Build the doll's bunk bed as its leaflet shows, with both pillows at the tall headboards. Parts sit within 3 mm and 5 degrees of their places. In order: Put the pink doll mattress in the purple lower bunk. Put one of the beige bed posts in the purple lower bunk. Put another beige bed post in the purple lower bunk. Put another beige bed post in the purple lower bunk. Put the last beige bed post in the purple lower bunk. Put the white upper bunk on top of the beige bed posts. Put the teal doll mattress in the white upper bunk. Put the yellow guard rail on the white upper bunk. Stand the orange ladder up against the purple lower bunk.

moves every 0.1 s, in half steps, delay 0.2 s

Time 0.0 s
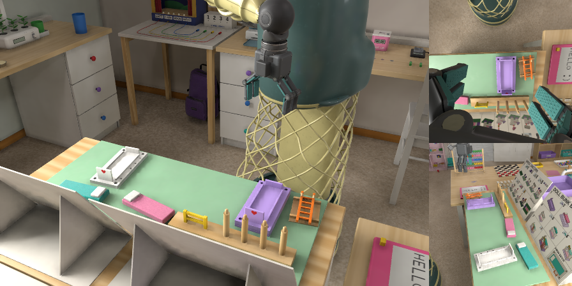C532 R535618490500600500572500430112e458541580

hold
R498500501 B500500501
R496500501 B500500503
R493500503500502500500 B500500506
R491500505 B500500509
R488498504500502500500 B500500512
R484498505500504500500 B500500514
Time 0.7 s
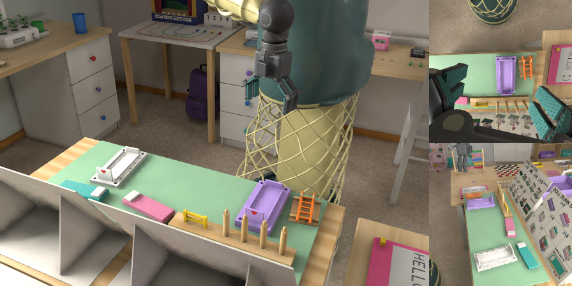C532 R536618490500600500572500430112e458541579

R478500508500504500500 B500500516
R472500510500506500500 B500500519
R469500512500506500500 B500500520
R464500513500506500500 B500500521
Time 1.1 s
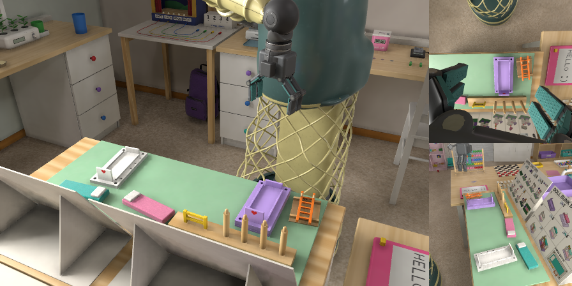C532 R538618489500600500573500432112e458541576

R460500514500508500500 B500500522
R459500515501508502500 B500500523
R456498515501508502500 B500500523
R456498515500508500500 B500500522
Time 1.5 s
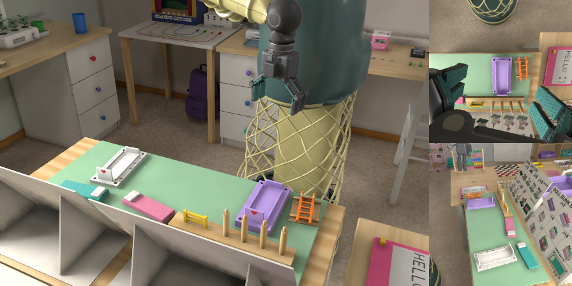C532 R540618488501600499574499433112e457541573

R454500516500510500500 B500500521
R454500516500510500500 B500500520
R457500514500508500500 B500500519
R462500513501506502500 B500500517
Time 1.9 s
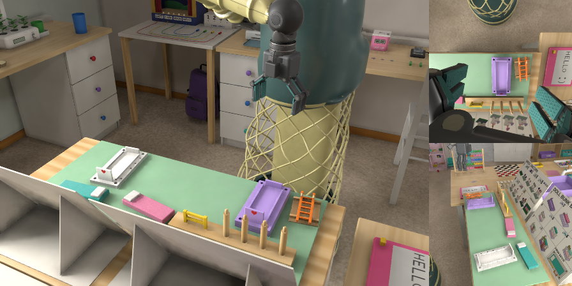C532 R541618488500600500574500433112e454540570

R464500513501506502500 B500500514
R466500512500508500500 B500500512
R469500512500506500500 B500500510
R475500510500504500500 B500500507
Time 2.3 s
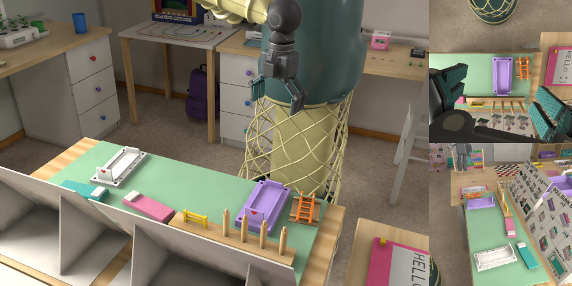C532 R539618488500600500574500432112e452540569

R482498507500504500500
R485498504
R488500504500502500500
R493500503
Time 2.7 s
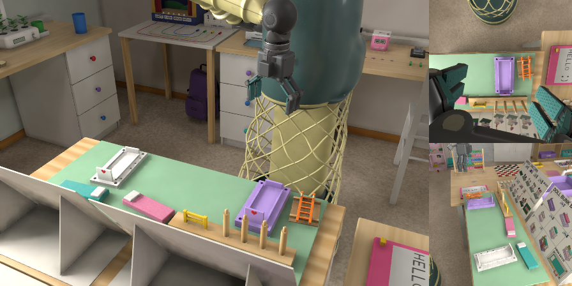C532 R537618489500600500572499431112e449540570

R496500501
hold
hold
R494500499500502500500
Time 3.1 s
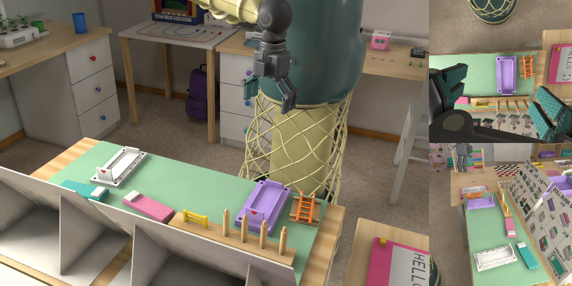C532 R535618490500600499572499430112e448540571

R485500497500508500500
R468506492500516500500
R449516487500524500464
R427534482500534500500
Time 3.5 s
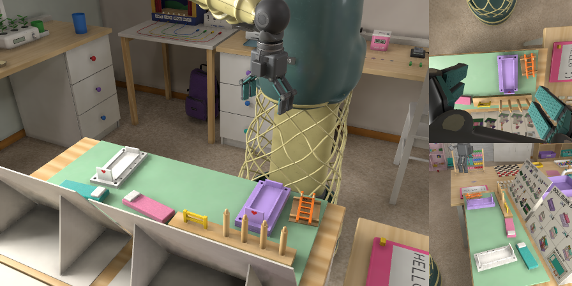C532 R532619490500600500569499427112e447540572

R410552480500542500500
R400568478500548500500
R393578476500550500500
R390584475500552500500
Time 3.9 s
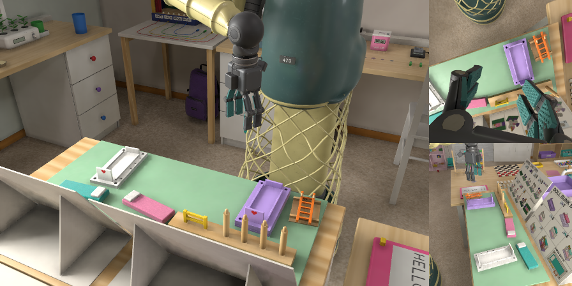C532 R515628486500600500546500411076e441544576

R390586475498552501500
R389586474498552501500
R392584474498552501500
R389586474498552501500
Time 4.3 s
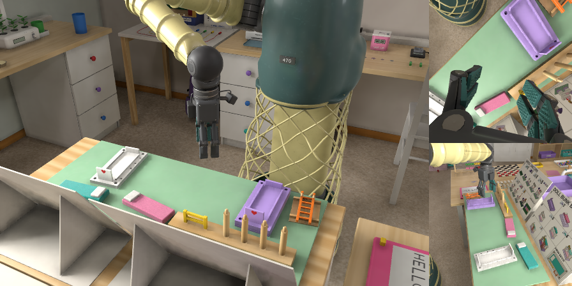C532 R490647480501600500508500400076e434553580

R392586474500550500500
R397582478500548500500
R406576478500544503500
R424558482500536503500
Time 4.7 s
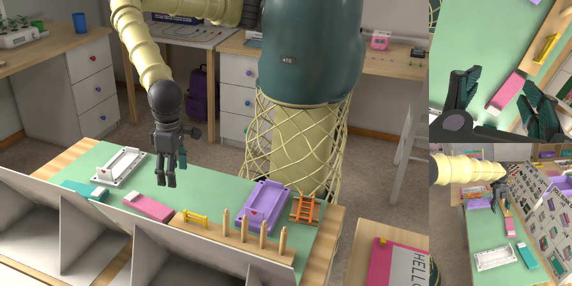C532 R466666475501600501469501405076e429563581

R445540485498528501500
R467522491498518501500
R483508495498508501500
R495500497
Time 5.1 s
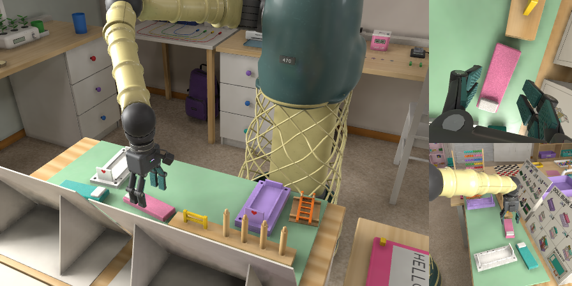C532 R450678471501600501445501416076e428572579

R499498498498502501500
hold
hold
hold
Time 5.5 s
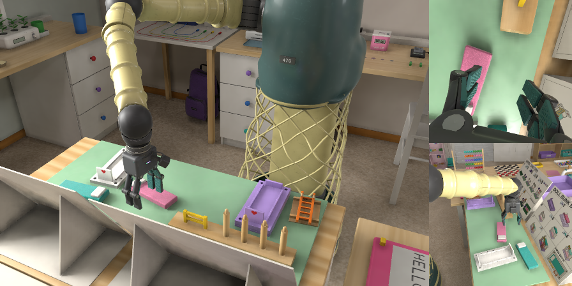C532 R449678471500600500443500418076e428573579

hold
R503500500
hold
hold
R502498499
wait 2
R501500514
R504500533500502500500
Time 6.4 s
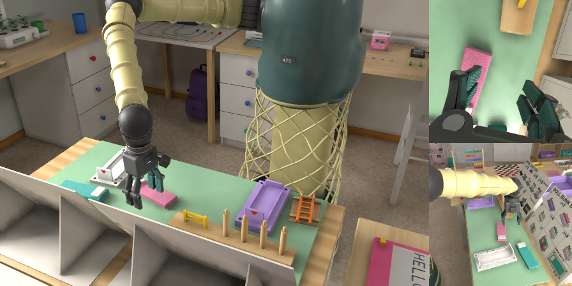C532 R449678471500600500443500418076e428573579

R505498560500504500500
R506498577500506500500
R506498565
R504502540502504499500
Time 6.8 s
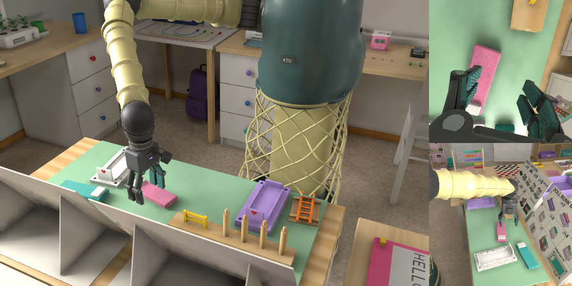C532 R450678478500600500442500418076e425571585

R504502517
hold
hold
hold
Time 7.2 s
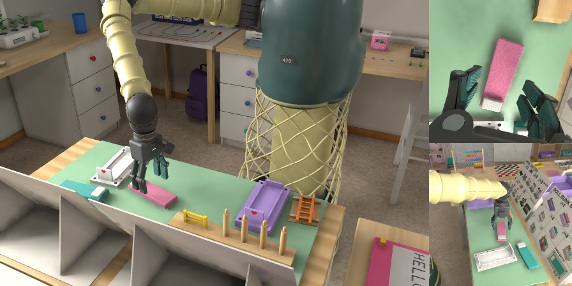C532 R451679488500600500440500420076e421568592

R501508502
R501516502
R501528502
R500534500
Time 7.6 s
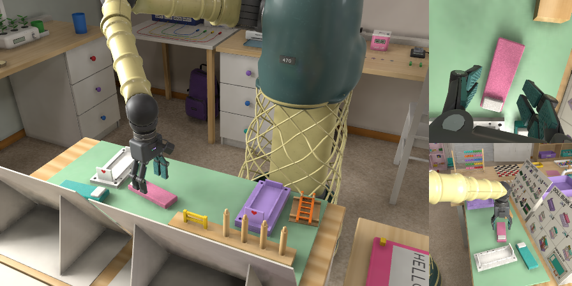C532 R451679488501600500440500420076e421569592

R502530499
R502520499
R500508500
hold
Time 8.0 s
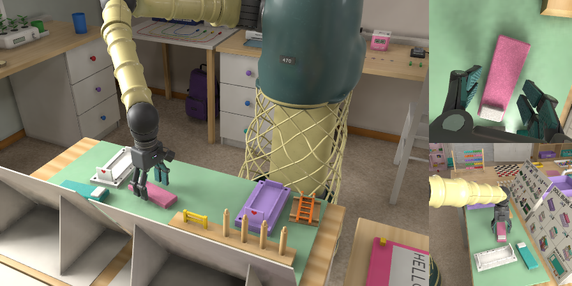C532 R451686488501600500440501420076e421572590

R501500502500500503469
hold
R502500499500500500500
hold
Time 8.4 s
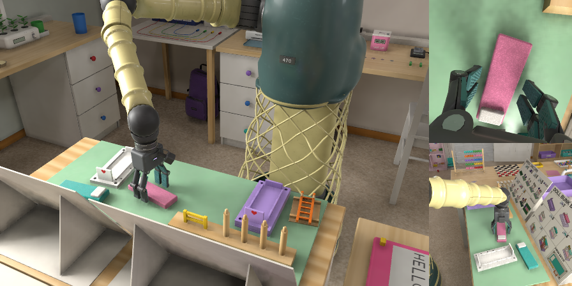C532 R451687489500600500440500420075e421572590

hold
hold
R503486500500498500500
R509468498500494500500
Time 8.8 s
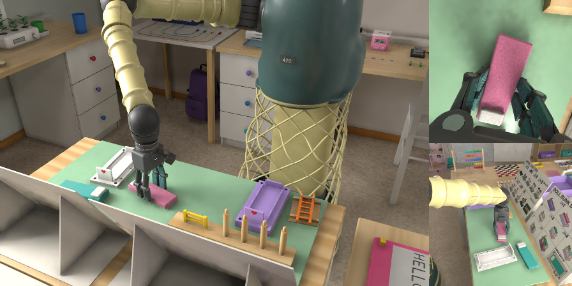C532 R451687488500600500440500420053e421572590

R529434495500482500500
R555408489500466500500
R587406481500448500500
R612424477503432500500
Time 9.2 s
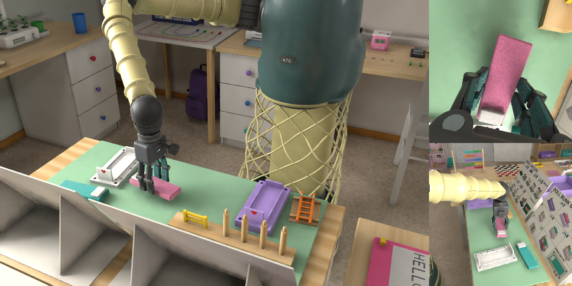C532 R455677488500600500448500415053e422568591

R627454472503422500500
R635482471502418499500
R638496471500416500500
R638500471499416498500
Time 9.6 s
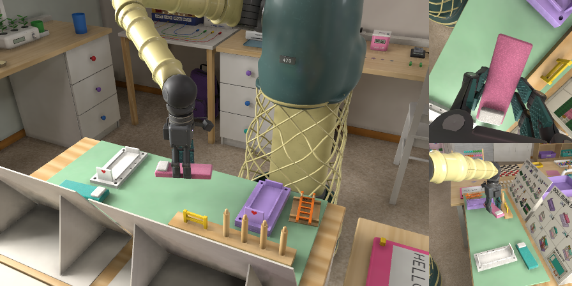C532 R476663483499600500491500400053e429561583

R638500471499416498500
R634500472499418498500
R625500474500424500500
R608502477500434500500
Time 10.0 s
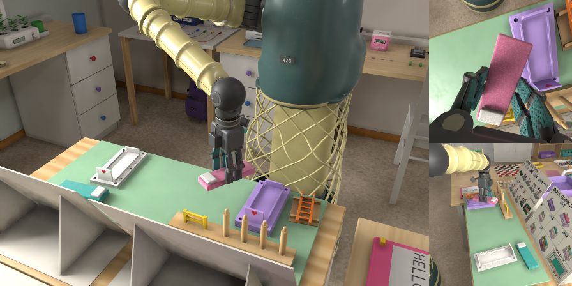C532 R511663476499600500560500420053e441562567

R580512484499450498500
R548522490499468498500
R523526494499486498500
R509524498499496498500
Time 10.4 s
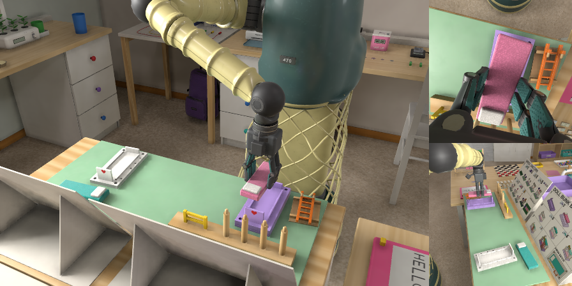C532 R532665471499600500589500454053e453566554

R503516500
R498504501500500500500
hold
hold
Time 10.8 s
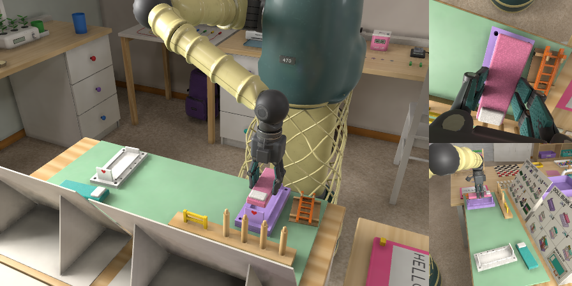C532 R534669471500600499590500457053e455569551

R503502497
R503508497
R502520499
R500532500
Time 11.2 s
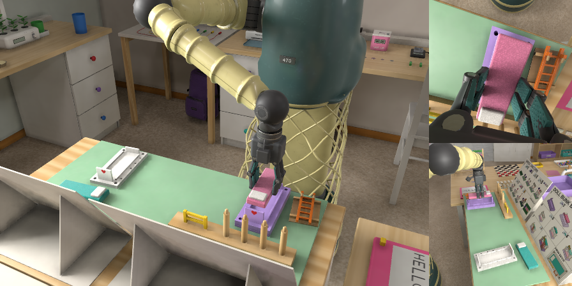C532 R534669470500600500590500457053e455569551

R500542500
R500546500
R500536500499500498500
R500522500
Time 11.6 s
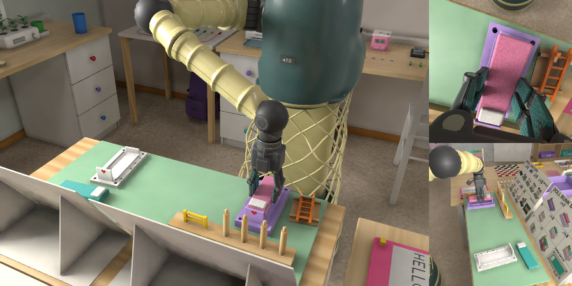C532 R534677470500600500590500457053e456573550

R500510500
hold
hold
hold
